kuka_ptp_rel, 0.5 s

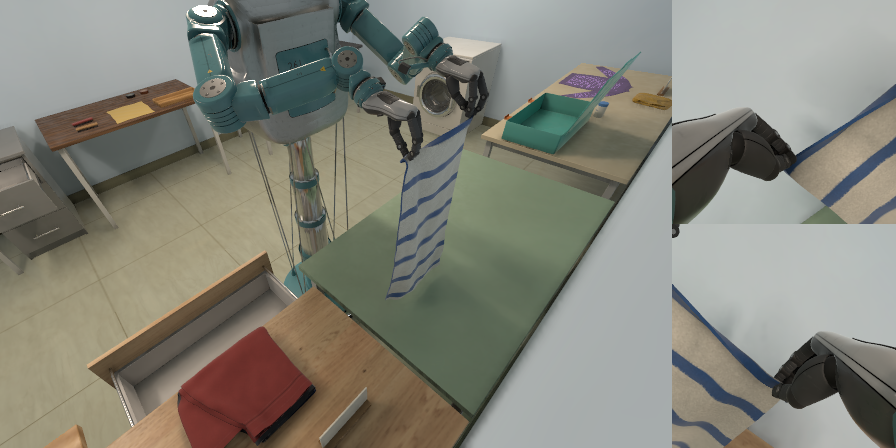R joints 69 30 -71 96 19 -73 67, 605 -123 1392, 38 0 -92, 92 -1 38, 1, tips 12 39 124, 19 53 124, 3 56 126. L joints 51 13 -41 94 4 -80 43, 609 102 1405, 38 0 -92, -92 -2 -38, 0, tips 12 -48 121, 20 -46 123, 3 -53 124. Torso joints 682. Base. Camera 963 -638 1745, -58 47 -67, 68 73 -7

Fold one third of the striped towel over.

R: PTP_REL {A1 1.46, A2 -4.57, A3 -0.99, A4 -13.76, A5 -3.35, A6 10.39, A7 -0.88}
R: GRIP(0.0)
L: PTP_REL {A1 3.68, A2 -3.19, A3 -0.16, A4 -13.84, A5 -2.65, A6 11.89, A7 0.00}
